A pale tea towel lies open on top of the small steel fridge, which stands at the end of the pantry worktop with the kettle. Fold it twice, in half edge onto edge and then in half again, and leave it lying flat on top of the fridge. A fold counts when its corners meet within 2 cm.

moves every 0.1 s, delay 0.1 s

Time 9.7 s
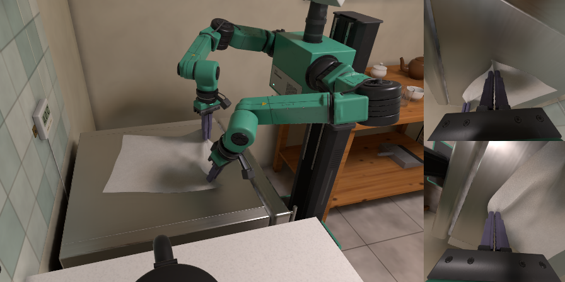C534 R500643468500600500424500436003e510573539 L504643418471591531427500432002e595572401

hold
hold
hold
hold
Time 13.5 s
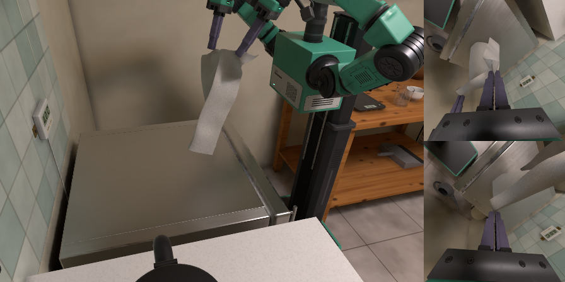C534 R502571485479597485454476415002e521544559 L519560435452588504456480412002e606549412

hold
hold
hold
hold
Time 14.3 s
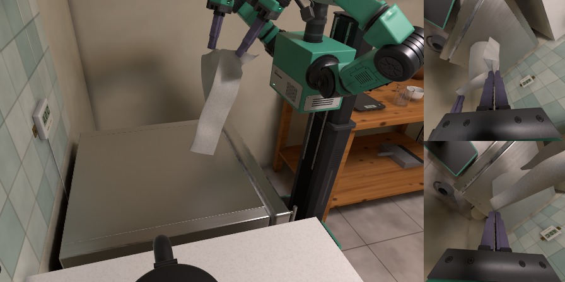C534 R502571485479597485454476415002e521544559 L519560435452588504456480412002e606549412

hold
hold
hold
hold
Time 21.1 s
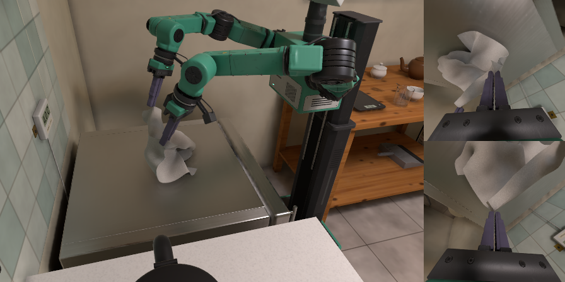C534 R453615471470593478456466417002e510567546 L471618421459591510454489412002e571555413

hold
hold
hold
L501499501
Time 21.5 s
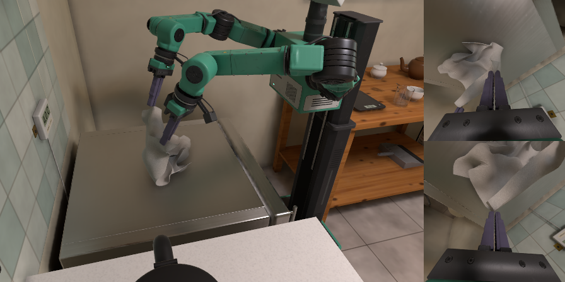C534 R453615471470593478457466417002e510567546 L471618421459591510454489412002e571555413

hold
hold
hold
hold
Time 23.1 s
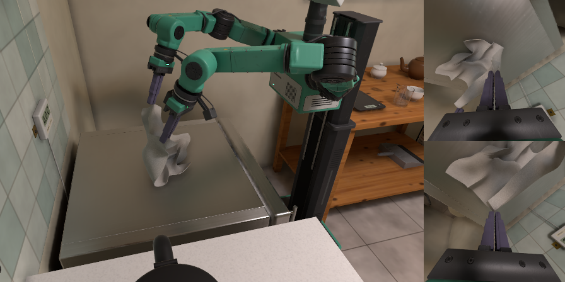C534 R454610471471593477456466417002e510565546 L472613421460591508453488412002e571553414

R512456500498500499500 L513459499495499495500e499493506
R515455500498499498500 L515458498494499495500e499493506
R516458499498499498500 L517460497494499495500e498492507
R517460499498500499500 L518462497494499494500e497494507
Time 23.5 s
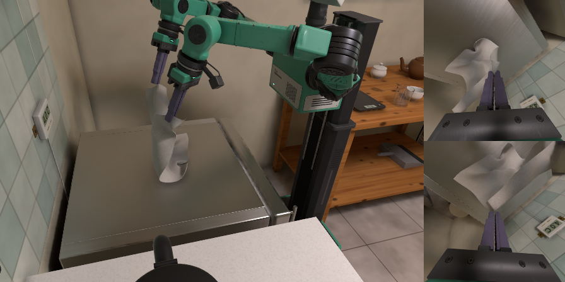C534 R460591471473593474456464418002e514558544 L478595420467594501453484413002e572549417

R518462499498500499500 L519463497494499494500e497493508
R520463499498499498500 L520464497494499494500e497493508
R521464499 L521464496494499495500e497493507
R522465498499500499500 L523466495494499495500
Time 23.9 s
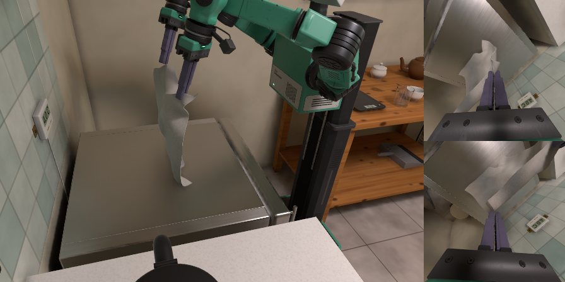C534 R468575469475592471456462418002e518551541 L486579419474596493452481414002e573546419

R524468498498500498500 L526468494494499494500
R527472498498500498500 L528472494493499493500
R529477499497500498500 L531477494491499493500
R532486500497499498500 L534486495490499492500
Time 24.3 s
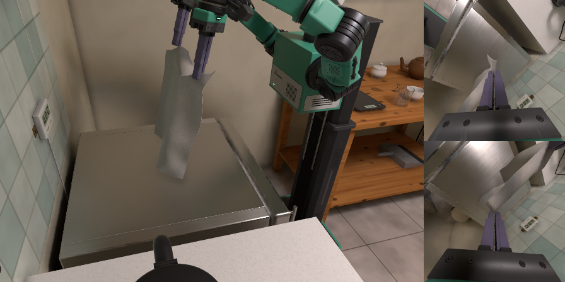C534 R480562467478592467455460420002e522546540 L498567417482597484451478416002e576542422

R534493500497499497500e501493518 L536494495489498490500
R534498499496499497500e500495518 L535499497489498490500
R527500500497499497500e499498515 L528500498491499491500e510496501
R514501501 L514500499e504496503
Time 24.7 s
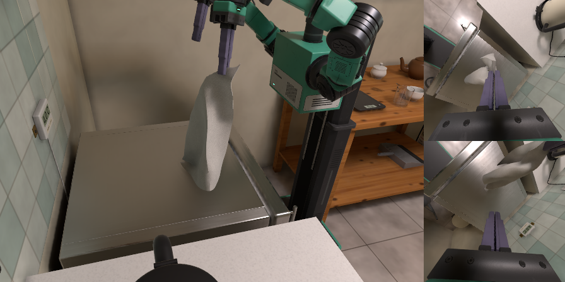C534 R493561467482591462455458421001e522544548 L512565415496595470449472419002e582540422

R504500500499500499500
R500501500 L500500501
R500500501
hold
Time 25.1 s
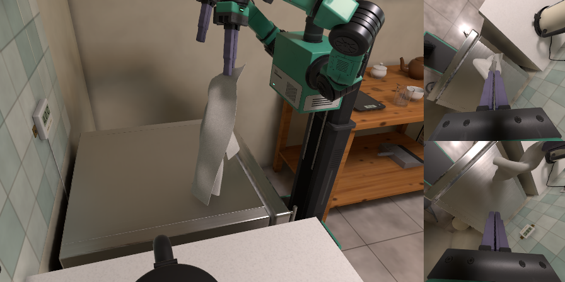C534 R494561466482591462455458421001e522544549 L513565415497595469449472419002e582539422

hold
hold
hold
hold
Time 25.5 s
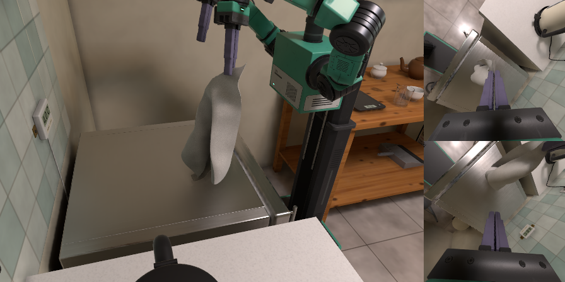C534 R494561467482591462455458421001e522544549 L513565415497595469449472419002e582539422

hold
hold
hold
hold
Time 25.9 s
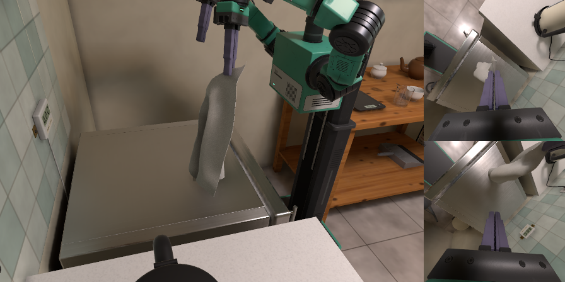C534 R494561467482591462455458421001e522544549 L513565415497595469449472419002e582539422

hold
hold
hold
hold
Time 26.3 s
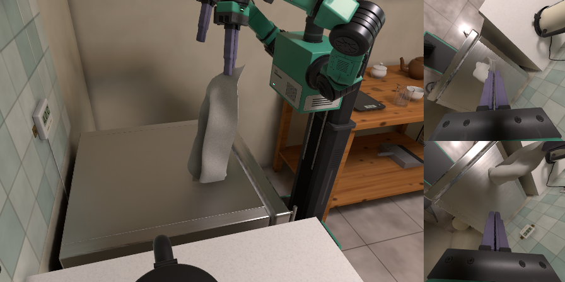C534 R494561467482591462455458421001e522544549 L513565415497595469449472419002e582539422

hold
hold
hold
hold
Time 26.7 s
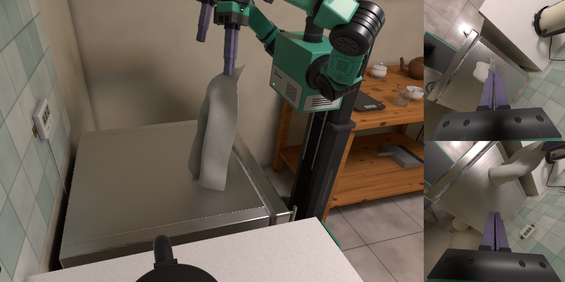C534 R494561467482591462455458421001e522544549 L513565415497595469449472419002e582539422

hold
hold
hold
hold
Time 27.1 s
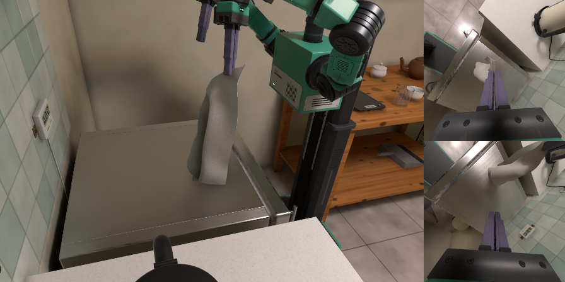C534 R494561467482591462455458421001e522544549 L513565415497595469449472419002e582539422

hold
hold
hold
hold
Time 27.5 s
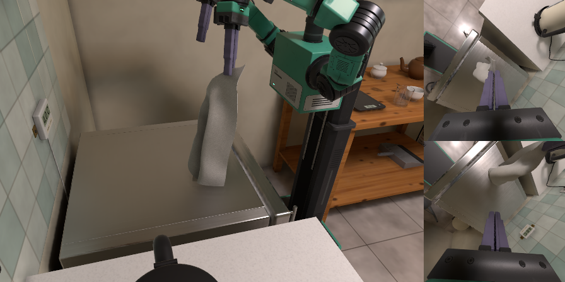C534 R494561467482591462455458421001e522544549 L513565415497595469449472419002e582539422

hold
hold
hold
hold
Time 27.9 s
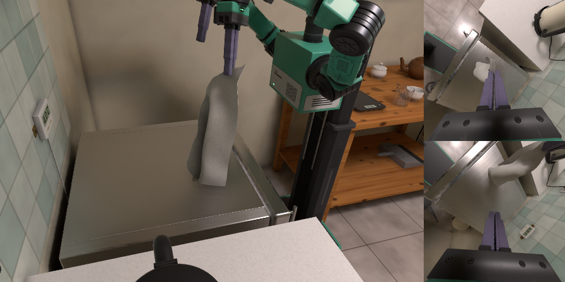C534 R494561467482591462455458421001e522544549 L513565415497595469449472419002e582539422

hold
hold
hold
hold
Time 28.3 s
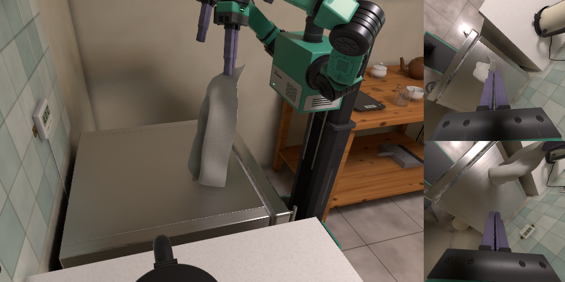C534 R494561467482591462455458421001e522544549 L513565415497595469449472419002e582539422

hold
hold
hold
hold
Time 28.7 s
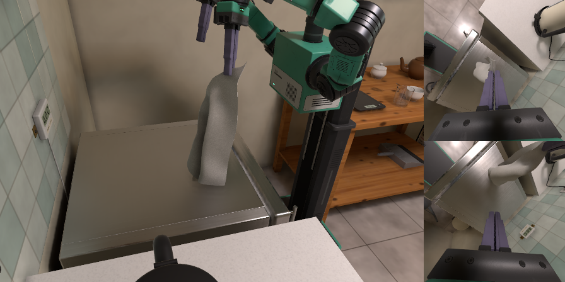C534 R494561467482591462455458421001e522544549 L513565415497595469449472419002e582539422

hold
hold
hold
hold
hold
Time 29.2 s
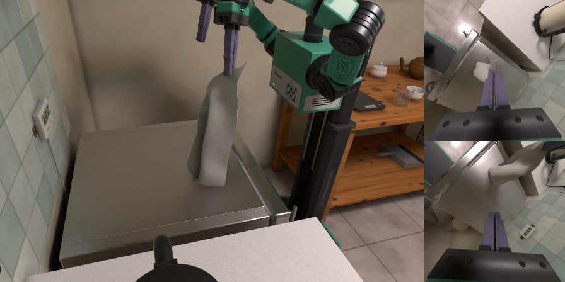C534 R494561467482591462455458421001e522544549 L513565415497595469449472419002e582539422

hold
hold
hold
hold
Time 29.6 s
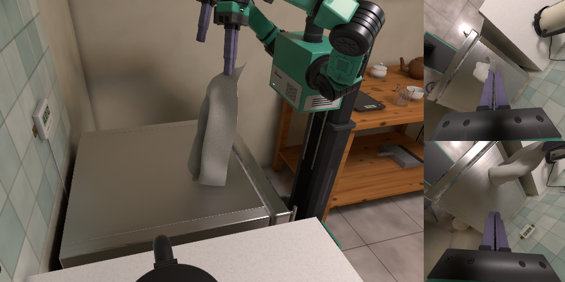C534 R494561467482591462455458421001e522544549 L513565415497595469449472419002e582539422

hold
hold
hold
hold
hold
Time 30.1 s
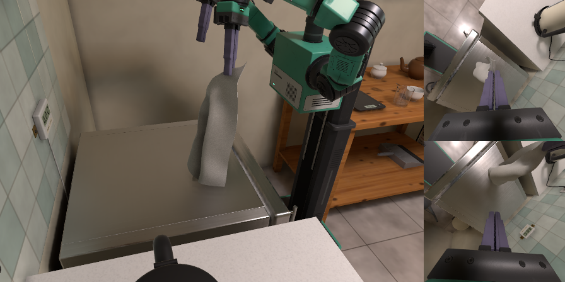C534 R494561467482591462455458421001e522544549 L513565415497595469449472419002e582539422

hold
hold
hold
hold
R501500503499500500509 L501498501500499501500
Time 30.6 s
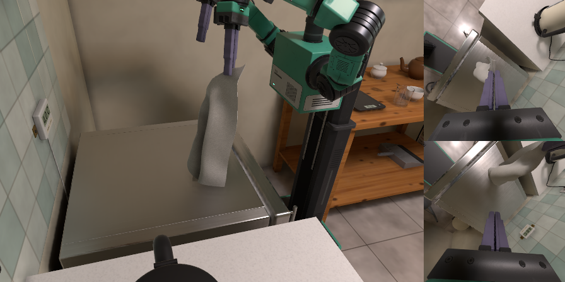C534 R494561467482591462455458421001e522544549 L513565415497595469449472419002e582539422

R499503509497502500500 L499494501500495506500
R496505517494504499518 L498490501501491511500
R496507521493504499500 L498488501503490513500
R497508522493504499508 L497487501504489513500
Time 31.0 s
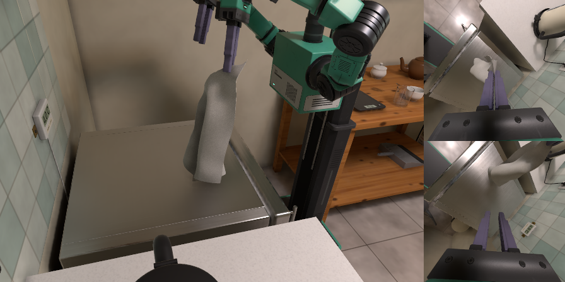C534 R492563472481588456451453427019e519546559 L512562415488595471462468413002e585539421

R497509520492505498500 L497488500505488513500
R497509519492505497507 L497489500506488513500
R497509518492504496500 L497490500507488512500
R498510518492504496504 L497490500508488511500
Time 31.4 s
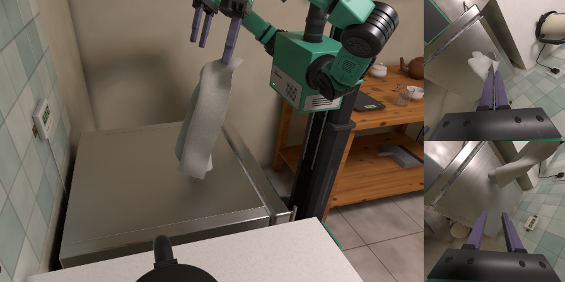C534 R491568480481582447444446437034e518553574 L510558414475594476485471405002e589540420

R498511517492504496500 L497491500510489510500
R498511516492504495500 L498492501511489509500
R499512515492504494500 L498493500512488507500
R499512514492504494500 L498494500512488506500
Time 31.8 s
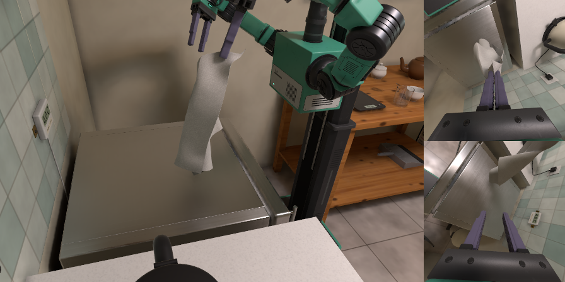C534 R489573487483576438436443448038e518561586 L509554414466593486505487401002e591541419

R499512513492504494500 L498495502513489504500
R500512513492503494503 L498496502514489503500
R500512512493503494500 L498497503515490502500
R500512511493503493500 L498497504515491502500
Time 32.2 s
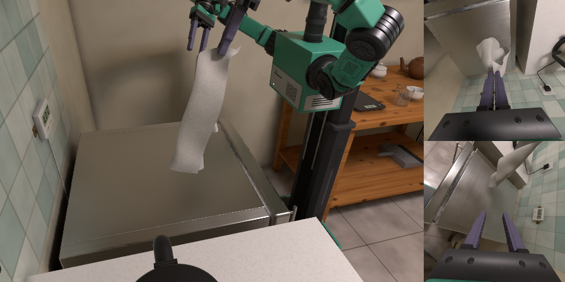C534 R489579493486570430428444459041e521569595 L507553415462593500522508403002e590541418

R501512510493502493500 L498497505515491502500
R501512509493502493500 L497497506516491501500
R501512509493502493500 L497497507517492500500
R501513509493502493500 L497498508516492500500
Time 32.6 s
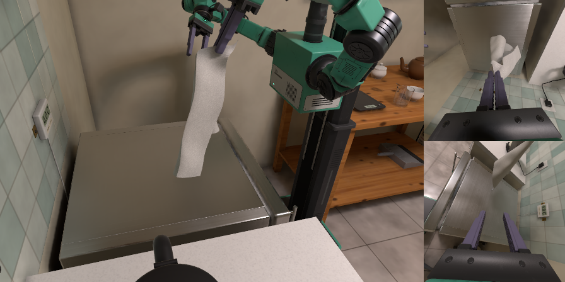C534 R488584497490563423421448467041e525575602 L505552417460590517534531411002e588542418

R501513509493502493500 L497498508516492499500
R501512509493502493500 L498497508517492499500
R501513508493502493500 L497497509517493498500
R502513507493502493500 L497498510516493498500
